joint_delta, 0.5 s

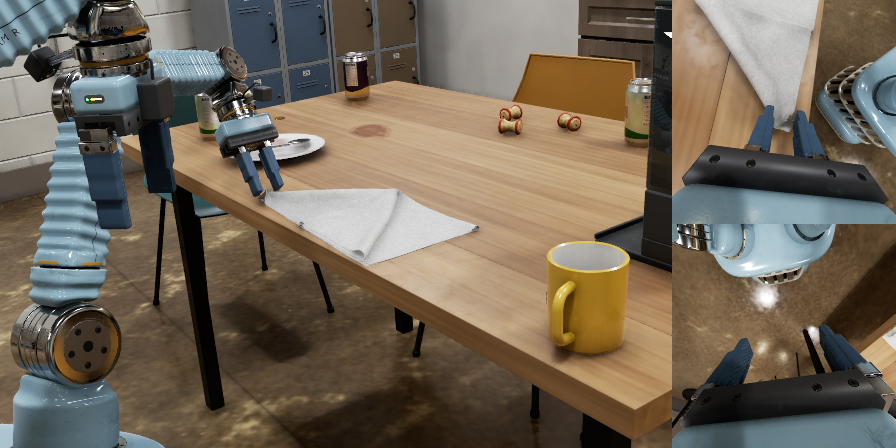R joints -60 18 -5 64 -11 114 51, 313 13 207, 0 0 -100, 0 100 0, 94. L joints 61 4 -16 77 26 98 58, 244 593 29, 41 -40 -82, -70 -71 0, 30. Torso joints 238. Camera 680 -667 439, -23 91 -35, 97 21 -8

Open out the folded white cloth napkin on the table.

L507509494448506545508520
